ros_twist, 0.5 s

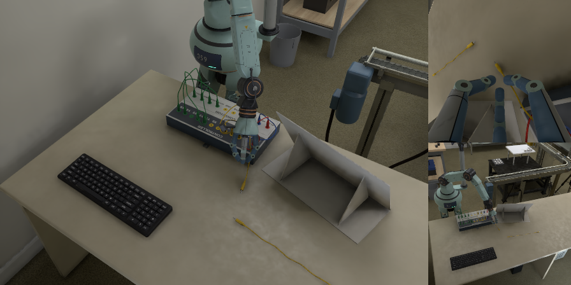R 496 434 97, 48 23 -84, -76 -37 -54, 17, tips 0 -16 147, 14 8 146, -15 9 146. Base. Camera 1338 881 1147, -58 -39 -71, -56 83 0

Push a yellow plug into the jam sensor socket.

twist: {linear: {x: 0.009, y: 0.015, z: -0.066}, angular: {x: 0.02, y: -0.04, z: 0.19}}
gripper: {position: 0.017}
thumb: {thumb_x: 0.000, thumb_y: 0.000, thumb_z: 0.000}
index: {index_x: 0.000, index_y: 0.000, index_z: 0.000}
middle: {middle_x: 0.000, middle_y: 0.000, middle_z: 0.000}
cmd_vel: {linear: {x: 0.000, y: 0.000}, angular: {z: 0.000}}
